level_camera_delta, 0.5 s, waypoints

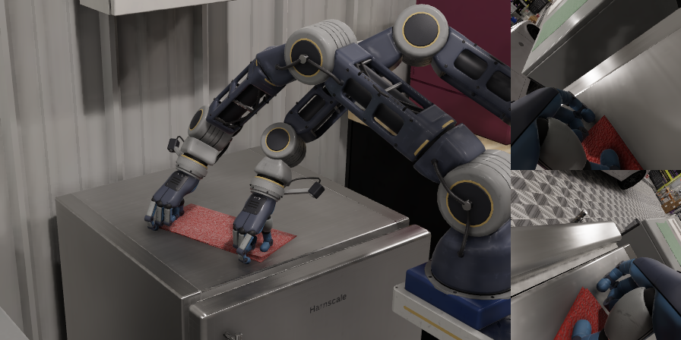R 7 746 1394, 0 100 0, -58 0 -81, 25, tips 13 13 90, 14 66 92, 5 36 62, -8 34 56. L -175 746 1527, -11 99 8, 58 0 81, 25, tips 13 -13 90, 13 -66 92, 5 -36 63, -9 -34 55. Camera 745, 0 38 93, 100 -1 0

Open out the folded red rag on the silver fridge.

R500501500500500500491t500504500i501491500m500500500r500500500 L500501500500500500492t500496501i501509500m500500500r500500500
